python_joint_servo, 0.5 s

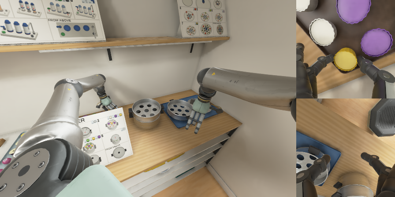R joints 117 -15 -133 55 -61 49 -18, 625 61 189, 0 0 -100, -100 -2 0, 65, tips 0 -42 145, 23 102 129, 0 40 147, -23 102 129. L joints 100 68 -130 44 -72 34 -6, 451 696 38, 4 -17 -98, -25 95 -17, 43, tips 0 31 145, 23 -88 140, 0 -30 147, -23 -88 140. Torso joints 753. Base. Head 36 35. Camera 127 55 636, 66 47 -58, 58 -81 0
right.servo_j([2.045, -0.260, -2.314, 0.965, -1.063, 0.848, -0.315])
right.gripper.move(0.065)
right.move_thumb(0.000, -0.042, 0.145)
right.move_index(0.023, 0.102, 0.129)
right.move_middle(0.000, 0.040, 0.147)
right.move_ring(-0.023, 0.102, 0.129)
left.servo_j([1.747, 1.181, -2.264, 0.776, -1.249, 0.590, -0.110])
left.gripper.move(0.043)
left.move_thumb(0.000, 0.031, 0.145)
left.move_index(0.023, -0.088, 0.140)
left.move_middle(0.000, -0.030, 0.147)
left.move_ring(-0.023, -0.088, 0.140)
torso.move(0.753)
base.move(0.000, 0.000, 0.000)
head.move(0.621, 0.618)

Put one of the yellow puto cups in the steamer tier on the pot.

right.move_index(0.023, 0.102, 0.130)
right.move_middle(0.000, 0.041, 0.147)
right.move_ring(-0.023, 0.102, 0.130)
left.servo_j([1.773, 1.186, -2.266, 0.780, -1.274, 0.580, -0.122])
left.gripper.move(0.027)
left.move_thumb(0.000, 0.026, 0.144)
left.move_index(0.023, -0.086, 0.141)
left.move_middle(0.000, -0.023, 0.145)
left.move_ring(-0.023, -0.086, 0.141)
head.move(0.619, 0.619)
